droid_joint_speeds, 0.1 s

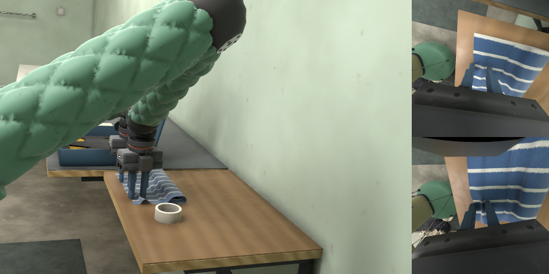R joints 124 -2 -118 104 -58 56 171, 577 266 13, 0 0 -100, 99 12 0, 22. L joints 80 73 -73 128 91 -98 -41, 586 390 13, 0 0 -100, 100 -10 0, 26. Torso joints 480. Camera 215 -846 476, 43 87 -24, 90 -41 11

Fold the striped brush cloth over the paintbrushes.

[-0.01, 0.00, 0.00, -0.03, 0.01, 0.02, -0.02, 0.82, 0.00, -0.02, 0.00, -0.02, 0.00, 0.00, 0.00, 0.79, 0.000]
